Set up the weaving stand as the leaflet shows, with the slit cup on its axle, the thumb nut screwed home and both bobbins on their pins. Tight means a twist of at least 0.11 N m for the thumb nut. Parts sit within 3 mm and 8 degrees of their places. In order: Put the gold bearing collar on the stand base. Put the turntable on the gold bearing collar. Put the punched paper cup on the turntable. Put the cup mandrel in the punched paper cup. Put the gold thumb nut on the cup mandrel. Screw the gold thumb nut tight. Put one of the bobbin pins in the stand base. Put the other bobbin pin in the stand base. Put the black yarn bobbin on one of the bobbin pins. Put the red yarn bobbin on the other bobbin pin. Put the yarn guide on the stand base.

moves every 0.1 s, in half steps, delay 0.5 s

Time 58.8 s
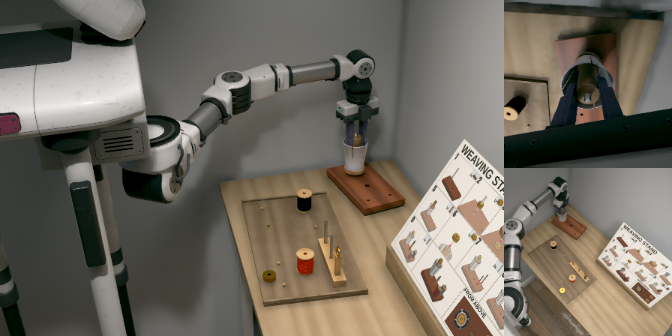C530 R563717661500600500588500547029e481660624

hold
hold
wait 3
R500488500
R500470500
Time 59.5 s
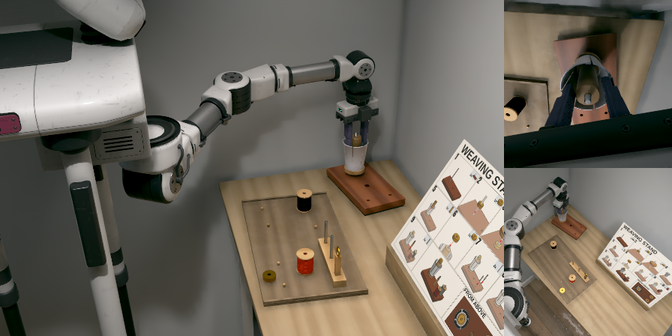C530 R563718661500600500588500547039e481660624

R497444495
R494430484500498500504
R480448457500484500500
R469476430500472500500
R459500414498464501500
R459508408498464501500
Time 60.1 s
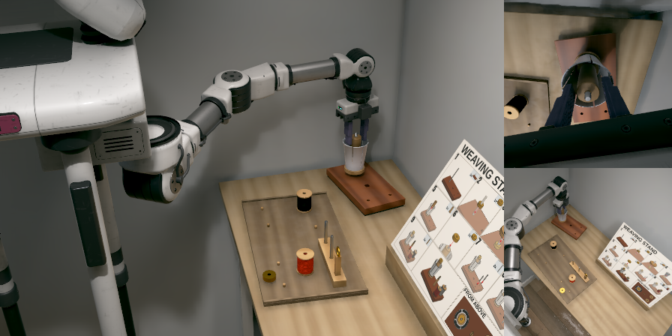C530 R563715661500600500588500547039e481659624

R459512406498464499500
R458510404500464500500
R456510403498464499500
R456512403498464501500
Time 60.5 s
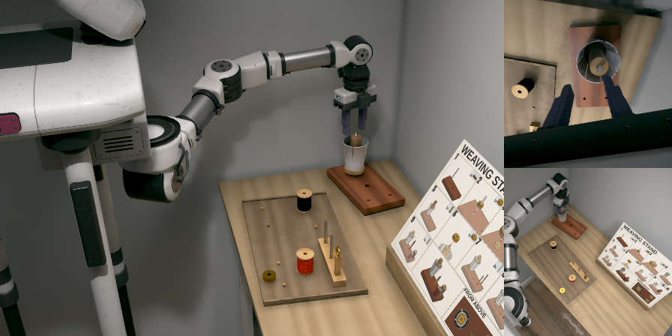C530 R559705653500600501583499556043e473652626

R458512404498464501500
R458512404500464500505
R458512404498464499500
R458510404498462499500
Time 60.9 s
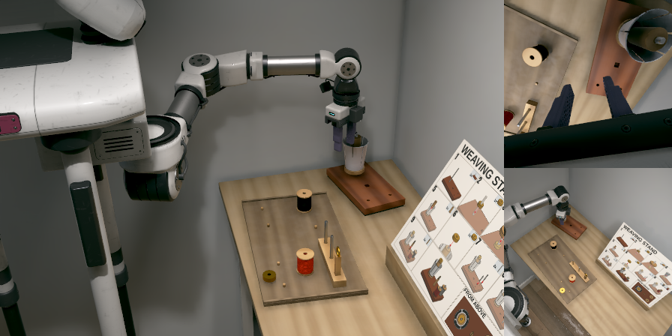C530 R551707634500600501566499575043e460649629

R460508404498464499500
R459508406499464502500
R459510406498464501500
R460510404498464499500
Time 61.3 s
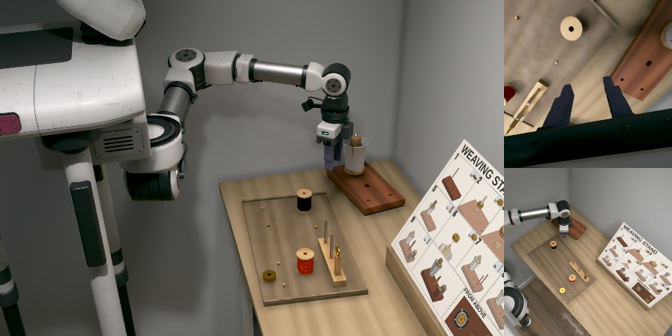C530 R542709614500600501545499589043e453646629

R458510404498464499500e512510501
R459512406500464500500
R461520413499466502500e529506500
R466528420499470502500
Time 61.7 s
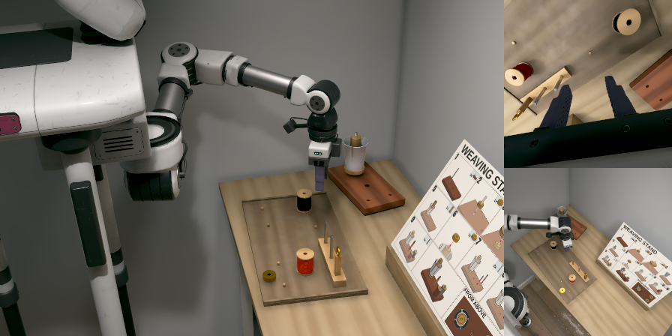C530 R533711595500600501520499598048e450642628

R469540431498480499500
R472548443498490499500
R475554454
R479552461500496500500
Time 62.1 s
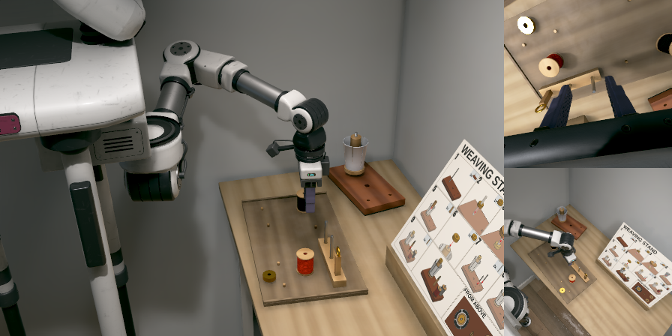C530 R524713575500600501494500600048e453641628

R485542471
R491528481
R496514491
hold
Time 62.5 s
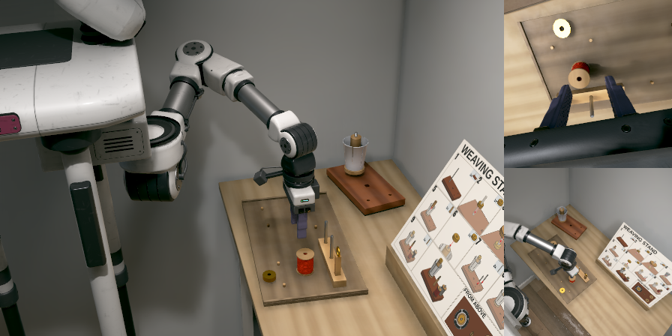C530 R518721560500600500479500598048e460641627

hold
hold
B495500500
B483500500
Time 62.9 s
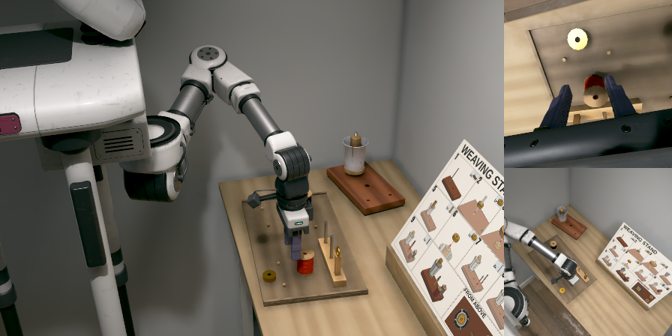C530 R514730554500600501478500597048e467644626

B470500500
B464500500
B469500500
hold
hold
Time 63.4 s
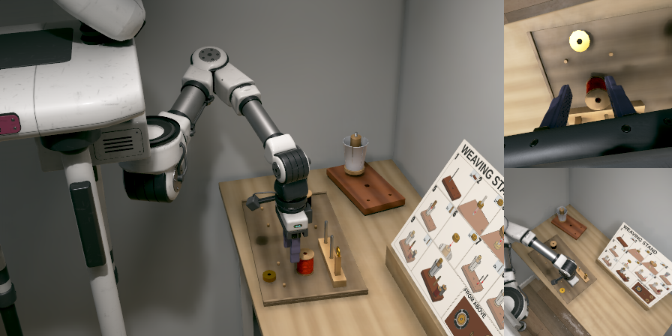C530 R513731553500600500478500597048e467645626

hold
hold
hold
R498498499
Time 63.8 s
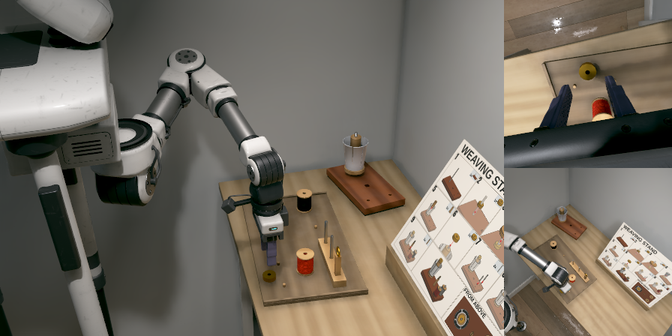C530 R500730550501600500478500597048e455645623

hold
hold
hold
R500508500500498500500
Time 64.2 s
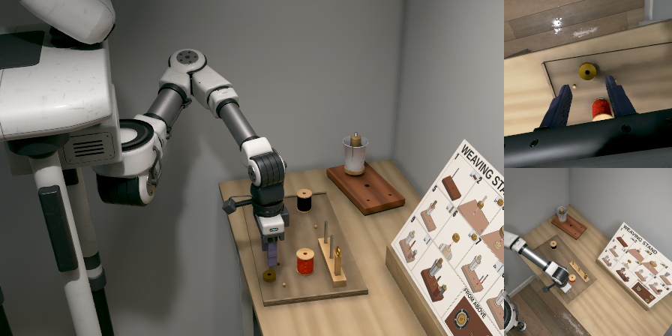C530 R501730550500600500478500597048e454645623

R500520500500496500500
R500536500500494500500
R500548500500492500500
R498554499500490500500
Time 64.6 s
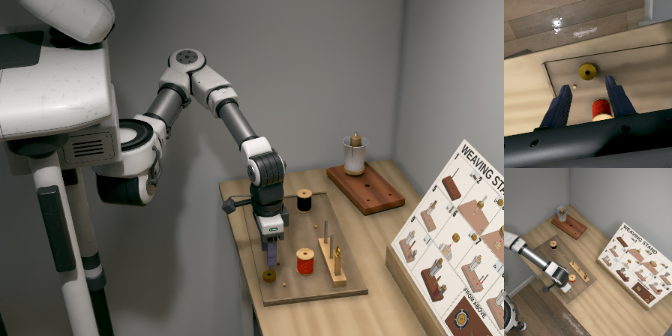C530 R501730550500600500478500597048e454645623

R498552499500490500500
R500542500500492500500
R500528500500494500500
R500514500
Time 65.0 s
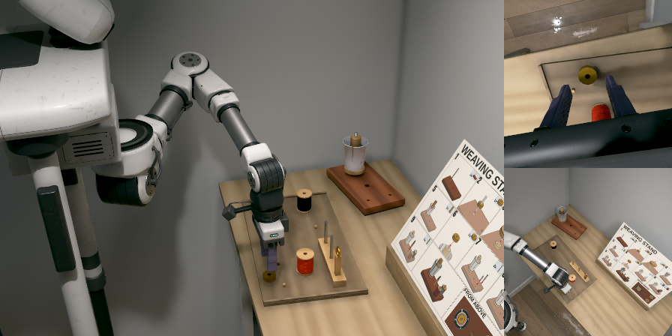C530 R501735550500600500475500597048e455647623

hold
hold
hold
R500498500500500500497
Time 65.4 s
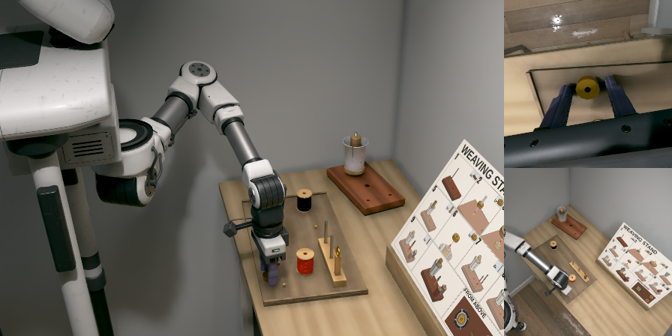C530 R501745550500600500468500595048e459653623

hold
R500500500
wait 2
R500500500500500500497
hold
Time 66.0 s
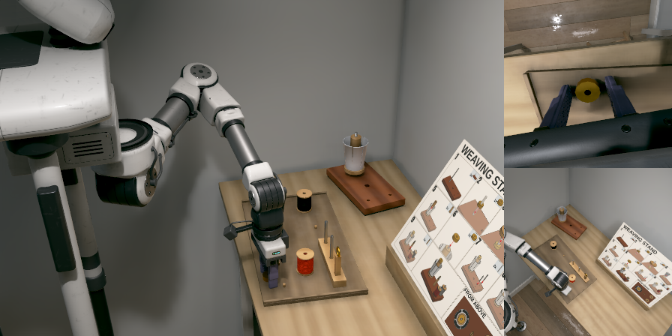C530 R501746550500600500467500595048e459654623

R500500500500500500497
hold
R500500500500500500497
hold
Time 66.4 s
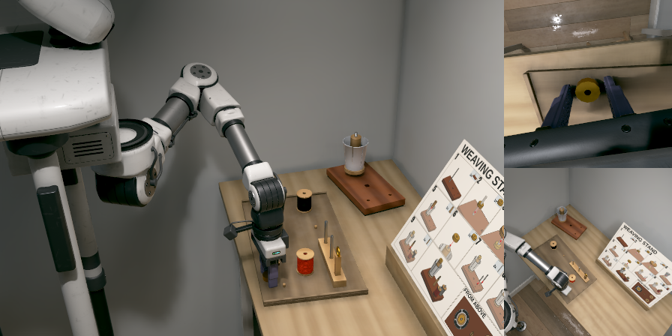C530 R501746550500600500467500595045e459654623

R500500500500500500497
hold
R500500500500500500497
hold
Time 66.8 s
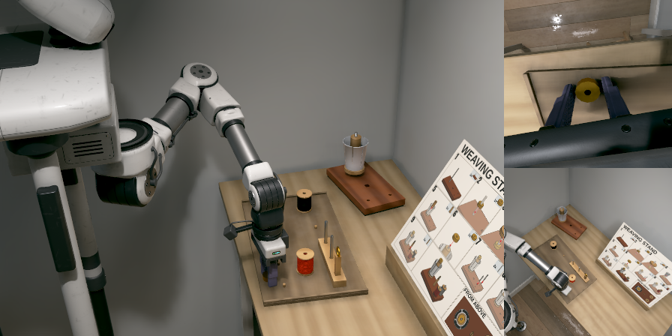C530 R501746550500600500467500595039e459654623

R500500500500500500497
hold
hold
hold
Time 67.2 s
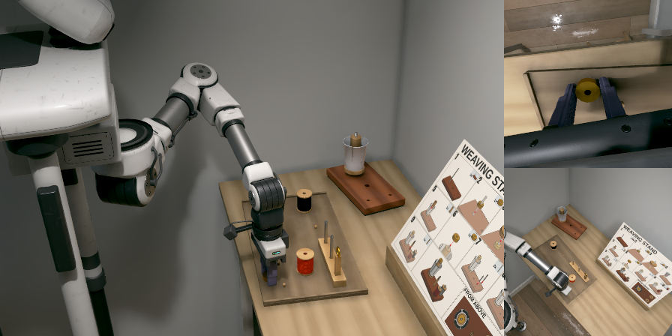C530 R501746550500600500467500595033e459654623

hold
R500490500
R500476500
R501452502
R505432505
R509420513
R511418520
R513420522
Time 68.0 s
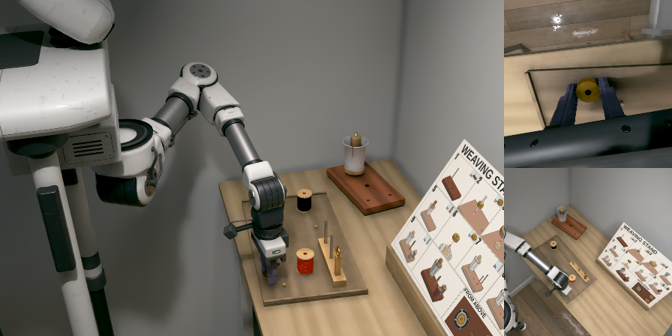C530 R501745550500600500467500595031e459654623

R513428520500500500500
R510446515e477492502
R508466510e488510507
R503486505
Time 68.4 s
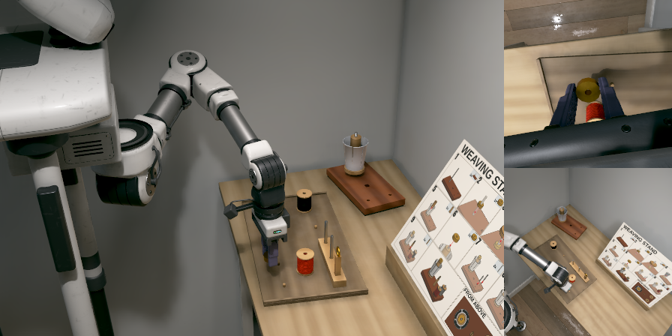C530 R502731552500600500468500595031e454646623

R501496502
hold
hold
B505500500
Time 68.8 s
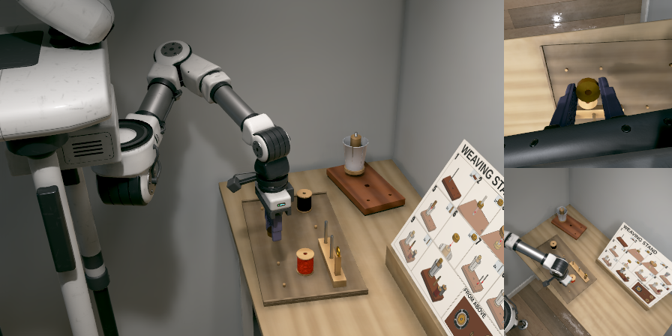C530 R504717556500600500467500595031e447640623

B517500500
B532500500
B541500500
B540500500
B527500500
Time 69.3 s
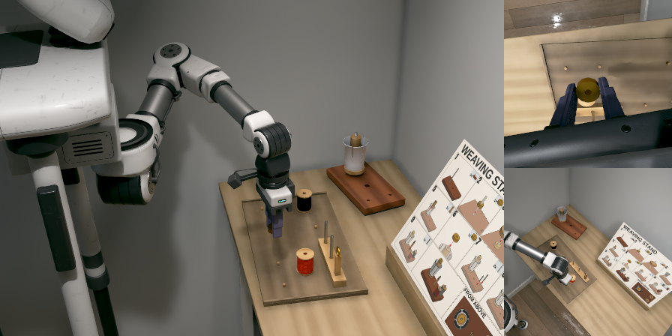C530 R504716556500600500467500595031e447641624

hold
hold
hold
hold
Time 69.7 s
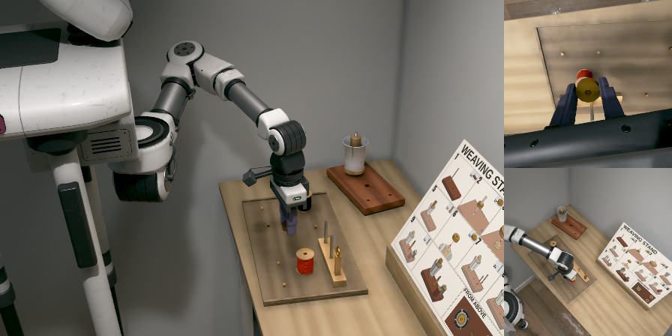C530 R515716559500600500467500595031e457641626

hold
hold
hold
R505498512500498500500
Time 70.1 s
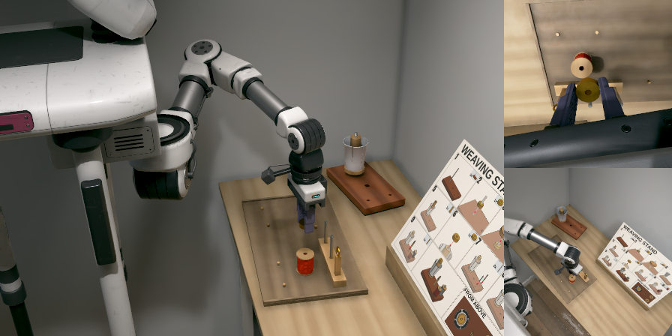C530 R522716560500600500467500595031e464641628

R511496528500494500500
R519490551500488500500
R527486569500484500500
R533484586500480500500
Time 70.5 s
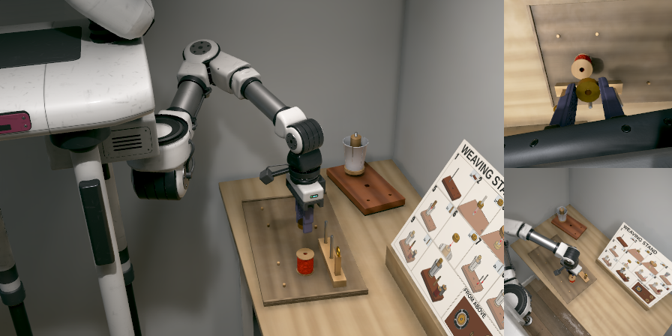C530 R522716560500600500467500595031e464641628

R535484592500478500500
R537482593500478500500
R537482593500480500500
R537482593502480501500
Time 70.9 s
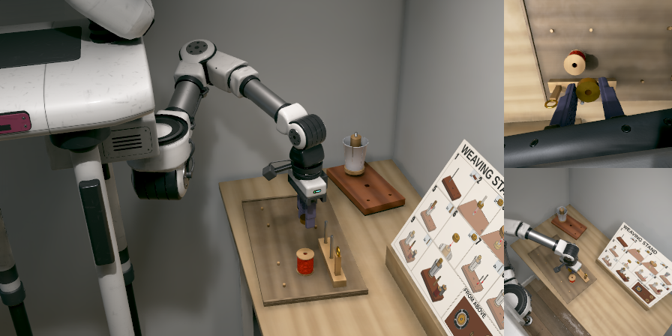C530 R524716566500600500463500593031e461641628

R535484592502478499500
R536484590502478499500
R535484592500478500500
R539484592500480500500
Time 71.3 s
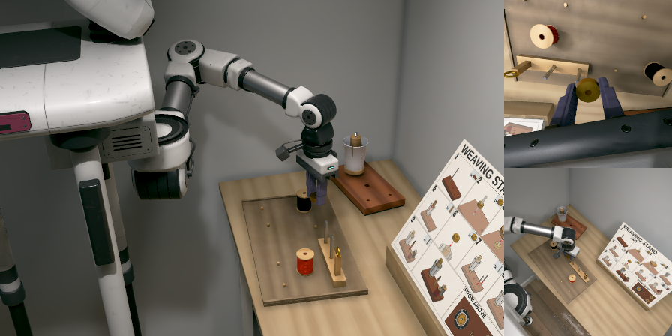C530 R531712584500600500450500587031e454641629

R539484592501480498500
R537482591502478499500
R537482593502478501500
R539482593502478501500
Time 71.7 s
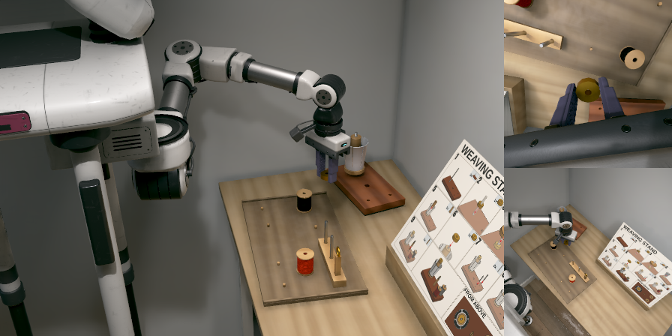C530 R538709603500600500437500578031e452641629

R537486591500480500500
R535490584501482498500
R532494575502484499500
R526500563502490501500
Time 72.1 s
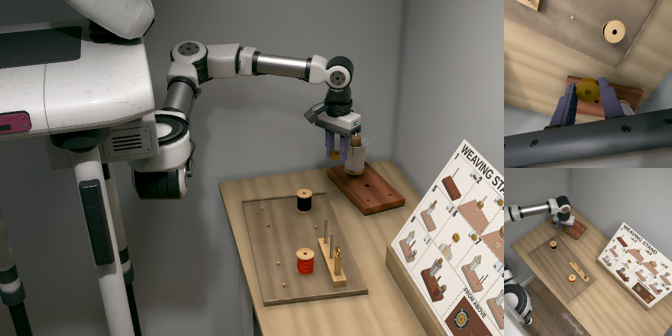C530 R546705622500600500426500567031e456642629

R523504552502494501500
R523508544501496498500
R522508541501496498500
R522510541502496501500
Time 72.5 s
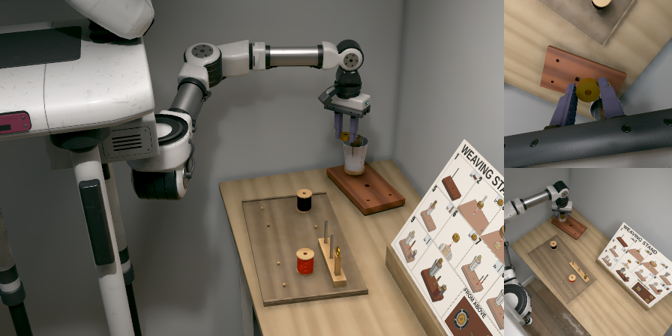C530 R554702641500600499417500556031e465644628

R519508538502496501500
R515506527
R509504519
hold
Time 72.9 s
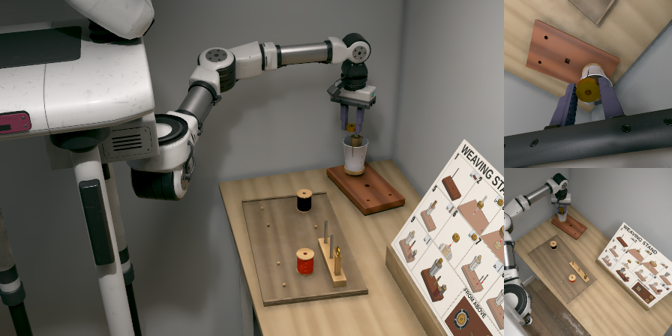C530 R559703653500600500414500551031e472647627

hold
hold
hold
R500502500
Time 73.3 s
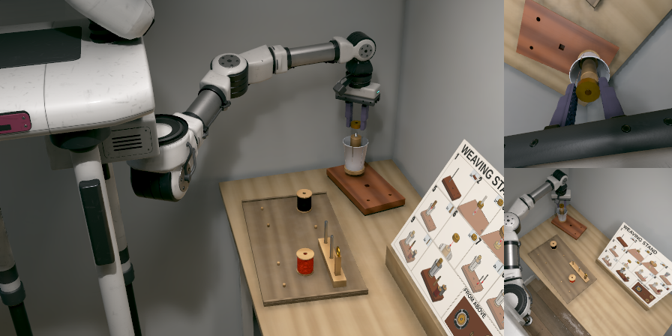C530 R563705660500600500413500549031e480649625

R500504500
R498510499
R496512499
R497510497
R499506498
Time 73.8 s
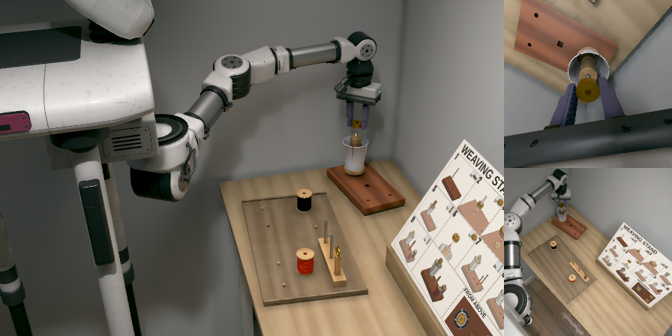C530 R563705661500600500413500549031e481650625

hold
R500502500
hold
hold
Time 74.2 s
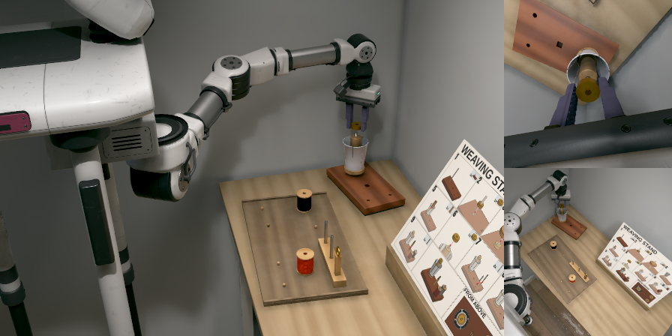C530 R563707661500600500413500549031e480651625

R500500500
hold
R500504500
R500506500
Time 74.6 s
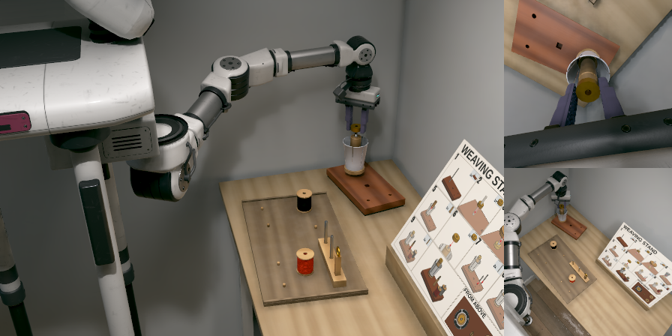C530 R563708661500600500413500549031e480651626

R500506500
R500506500
R500506500
R500506500
hold
R500502500
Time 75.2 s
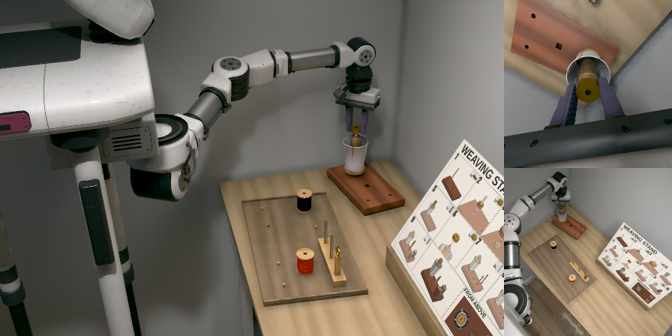C530 R563709661500600500413500549031e480651626

hold
hold
hold
R500500500
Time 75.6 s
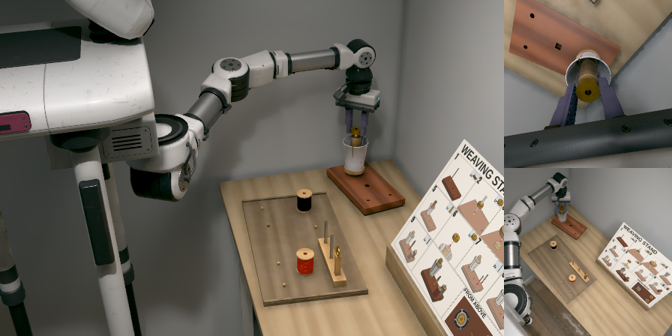C530 R563710661500600500413500549031e480652626

hold
R500502500
R500502500
R500504500
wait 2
R500504500500514500500
R500504500500530500500
R500504500500550500500
R500504500500564500500
R498504499500572500500
R498504499500574500500
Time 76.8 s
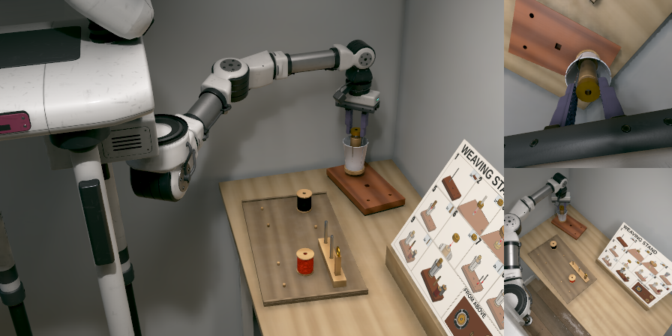C530 R563711661500600500413500549031e480652626

R498504499500576500500
R500504500500576500500
R500504500499574502500
R500504500499574502500
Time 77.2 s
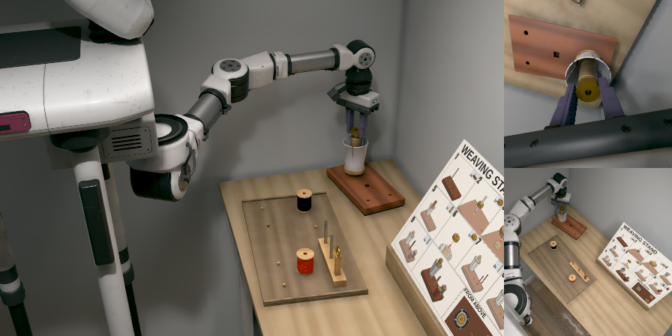C530 R563711661500600500432500574031e479653626

R500504500500574500500
R500504500500574500500
R500506500500574500500
R500506500500574500500
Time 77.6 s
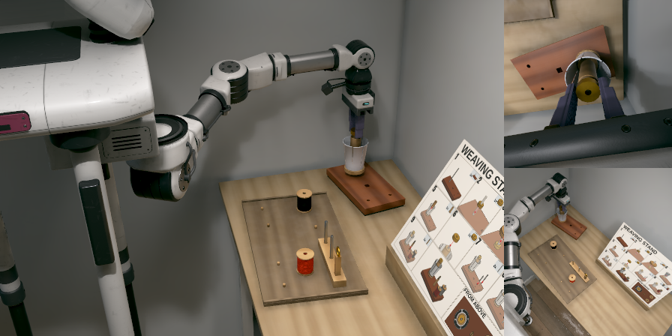C530 R563711661501600500479500598031e479654626

R500506500500574500500
R500506500499574502500
R500506500499574502500
R500506500500574500500
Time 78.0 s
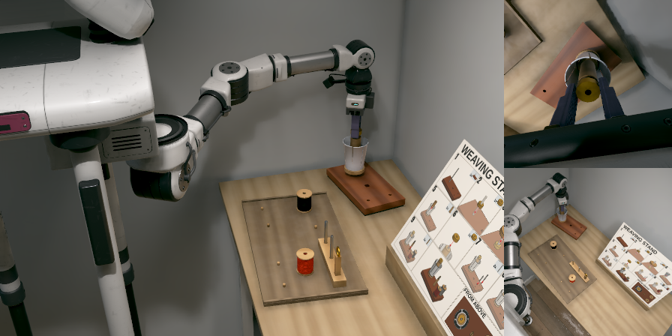C530 R563711661500600500530500595031e479655626

R500506500500574500500
R500506500500574500500
R500506500500574500500
R500506500499574502500
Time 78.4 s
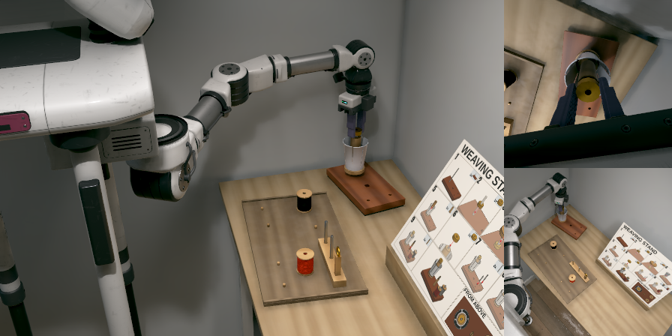C530 R563711662500600500574500568031e480656627

R500506500499574502500
R500506500500574500500
R500506500500574500500
R500506500500574500500
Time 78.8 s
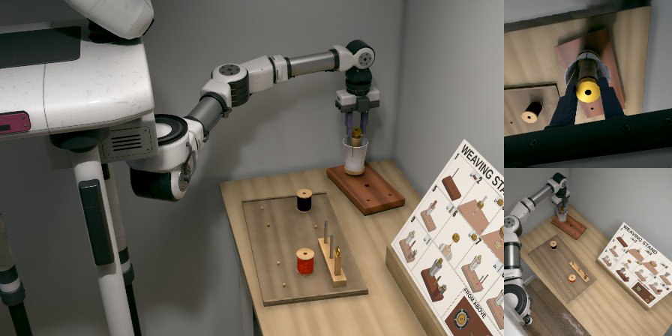C530 R563711662500600500598500522031e479656627

R500506500500574500500
R500506500500572500500
R498506499500560500500
R498506499500544500500
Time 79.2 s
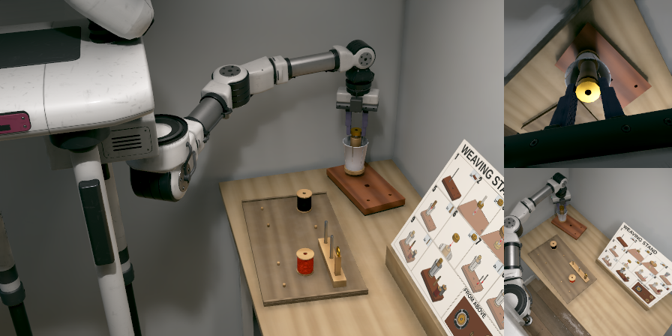C530 R563711662500600500595500470031e480657627

R498506499499524502500
hold
hold
R498502499500500500496
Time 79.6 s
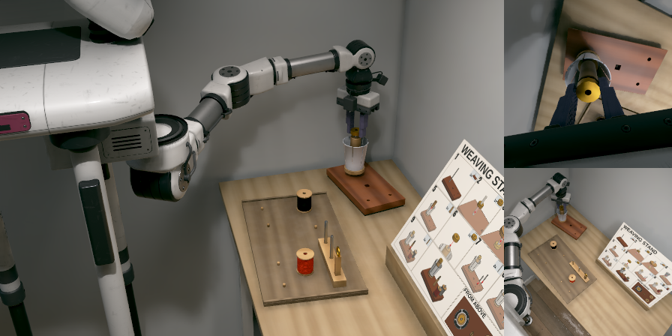C530 R563711662500600500568500427031e480658627

R498500499500500500515
R498498499500500500509
hold
hold
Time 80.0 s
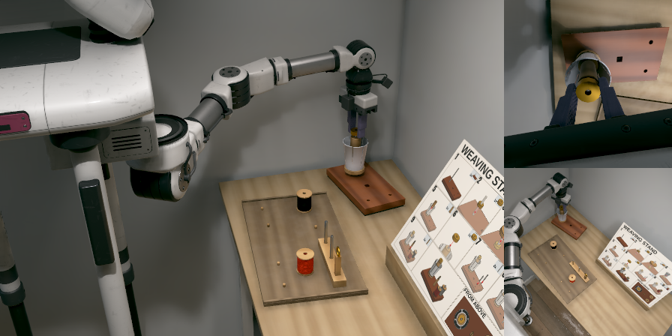C530 R563711662500600500552500414031e480658627

R500500500500494500500
R500502500500456500500
R500500500500414500500
R500500500500390500500
